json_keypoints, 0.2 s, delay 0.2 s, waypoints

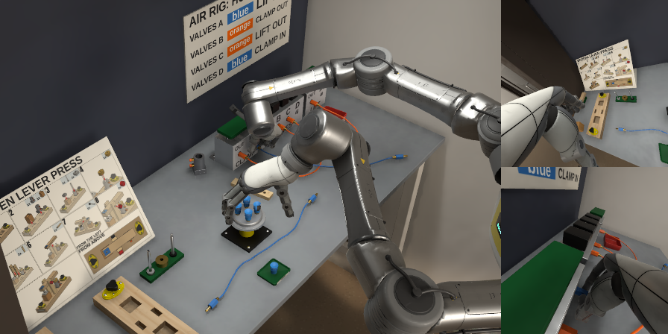R 628 -623 44, 27 -15 -95, -69 -72 -9, 0, tips 18 40 121, 19 63 122, 7 49 68, -11 47 60. L 673 -30 355, 0 0 -100, -100 0 0, 104, tips 9 10 133, 25 -112 135, 6 -113 135, -11 -113 131. Base. Camera 775 930 1276, -6 -76 -64, -100 6 3
{"right": {"points": [594.9, -605.2, 158.4, 634.6, -616.1, 45.3, 620.8, -630.5, 43.5], "thumb": [18.0, 39.7, 120.8], "index": [19.1, 62.5, 122.5], "middle": [7.1, 48.5, 67.6], "ring": [-10.7, 47.0, 60.0]}, "left": {"points": [673.1, -29.8, 475.4, 611.2, -29.7, 355.4, 734.9, -29.6, 355.3], "thumb": [8.8, 9.9, 133.1], "index": [24.9, -112.5, 134.8], "middle": [6.5, -112.5, 135.3], "ring": [-11.4, -113.2, 131.3]}, "base": [0.0, 0.0, 0.000]}

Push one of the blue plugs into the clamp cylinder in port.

{"right": {"points": [601.3, -611.8, 159.4, 641.1, -621.9, 46.2, 627.3, -636.3, 44.4], "thumb": [19.9, 63.0, 110.3], "index": [23.9, 38.5, 107.5], "middle": [7.2, 48.3, 68.2], "ring": [-10.7, 47.1, 60.0]}, "left": {"points": [674.5, -30.8, 474.4, 612.5, -30.6, 354.5, 736.2, -30.6, 354.4]}, "base": [0.4, -0.4, 0.000]}
